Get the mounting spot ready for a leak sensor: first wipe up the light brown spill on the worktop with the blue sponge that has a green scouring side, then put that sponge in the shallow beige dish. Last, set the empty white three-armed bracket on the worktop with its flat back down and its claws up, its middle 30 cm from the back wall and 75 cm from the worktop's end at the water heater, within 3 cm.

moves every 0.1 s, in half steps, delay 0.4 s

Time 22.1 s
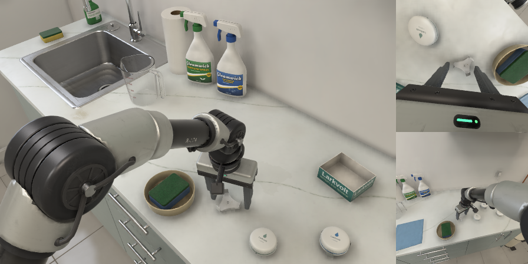C542 R510689393506598516407500538078e457575323

hold
R500500500
hold
hold
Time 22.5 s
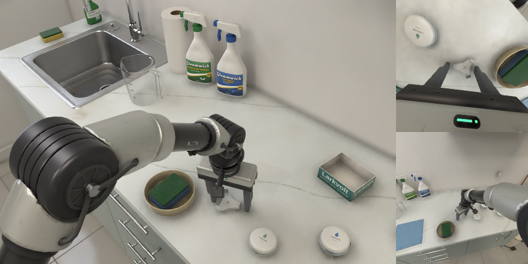C542 R510690393506598516408500538066e457575323

R500500500500500500492
hold
hold
R501488502
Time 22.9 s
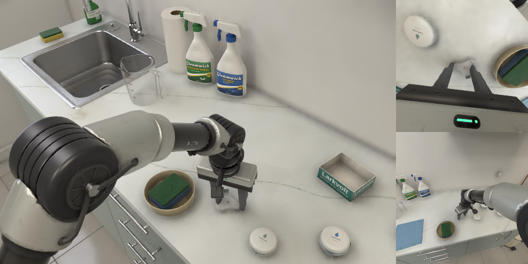C542 R510690393506598516408500539053e457575323

R504472505
R509450511
R519438520500504500500
R537440541500512500500
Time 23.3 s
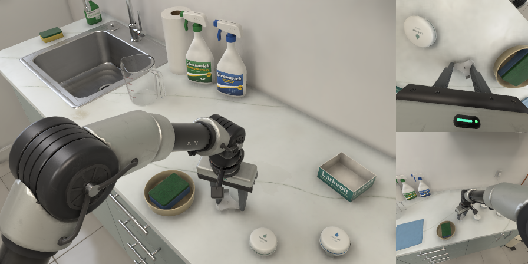C542 R510690393506598516408500539053e457575323

R556454563500520500500
R573480582500526500500
R581502592499530498500
R577524587499530498500
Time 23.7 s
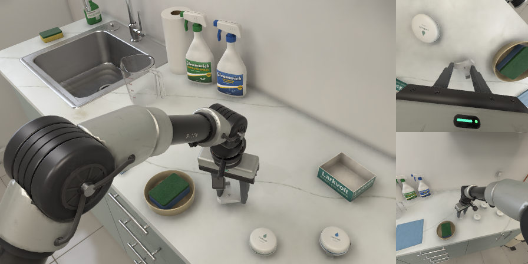C542 R513679397507598516409500541053e457574323

R567536578501526497500
R550536557502518499500
R533528538504512498500
R517516519
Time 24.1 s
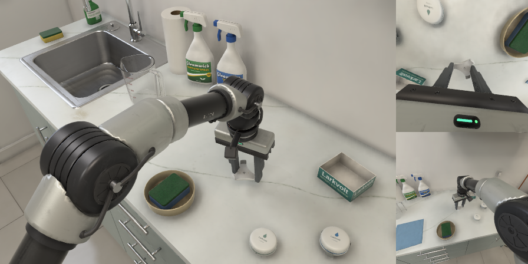C542 R525677410509599514416500554053e464592336

hold
hold
hold
R500504500
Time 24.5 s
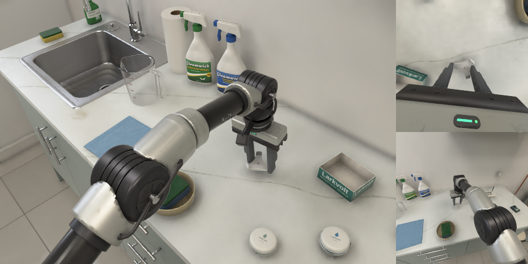C542 R533684420511599513423500564053e469609343

R500512500
R500522500
R500530500
R500530500
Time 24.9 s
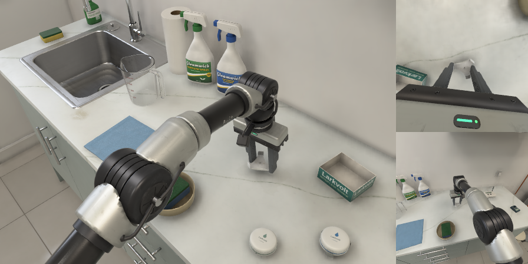C542 R533684420511598514423500564053e469609343

R501522502
R500512500
hold
hold
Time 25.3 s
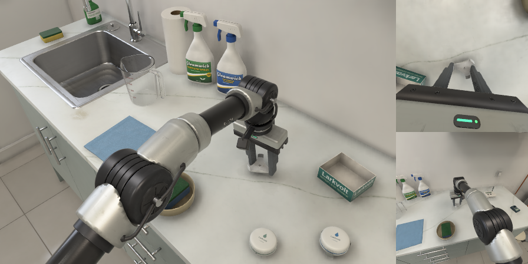C542 R533688420511598514423500564053e469609344

R500502500
hold
R500502500498500501529
hold
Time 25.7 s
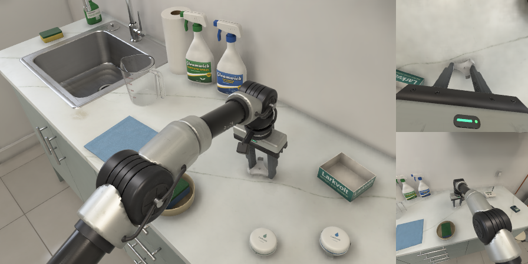C542 R533690420511598514423500564053e469610344

hold
hold
R500498500
R500492500
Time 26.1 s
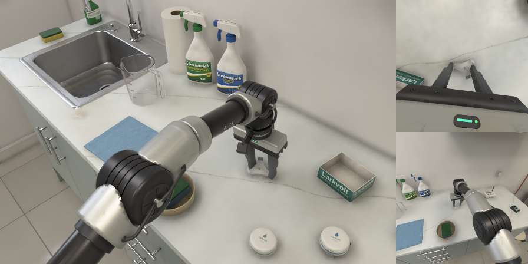C542 R533690420511599513423500564078e469611344

R500482500
R499462498
R495444493
R487422484
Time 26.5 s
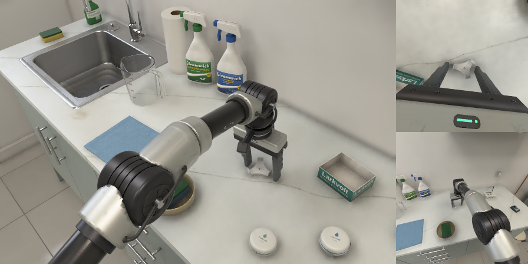C542 R533690420511599513423500564082e469611344

R479412476
R474408469
R472416468500500500500
R476434473
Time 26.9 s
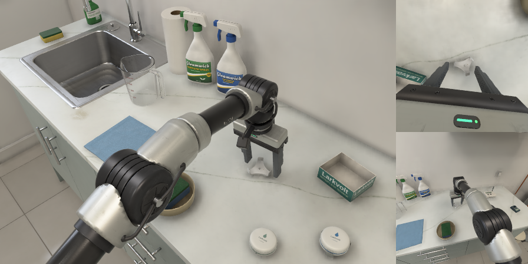C542 R533681419511599513423500564082e468606343

R483454481
R492476490
hold
hold
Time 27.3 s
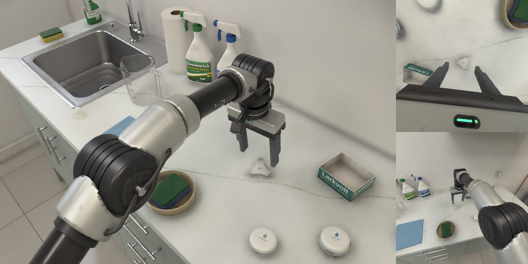C542 R529667414511598514423500564082e463592337

hold
hold
hold
hold
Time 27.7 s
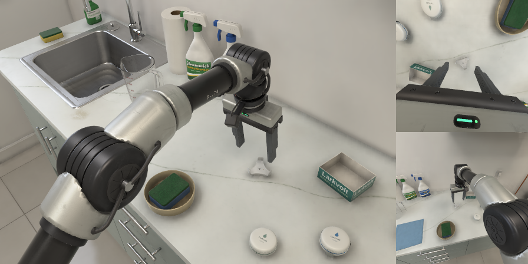C542 R527662413511598513423500564082e462590336

hold
hold
hold
hold
